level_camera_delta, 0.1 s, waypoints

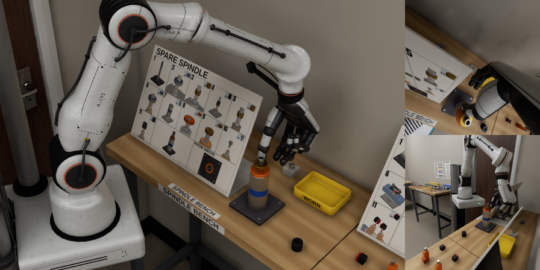R 193 942 1179, -36 88 -32, 66 48 58, 59, tips 26 29 176, 34 109 178, 9 109 178, -14 57 94, -30 56 84. Base. Camera 1078, 0 60 80, 100 -1 0

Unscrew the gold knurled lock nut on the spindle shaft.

R485501494501500499518t492482500r500500500l500500500 B500500500
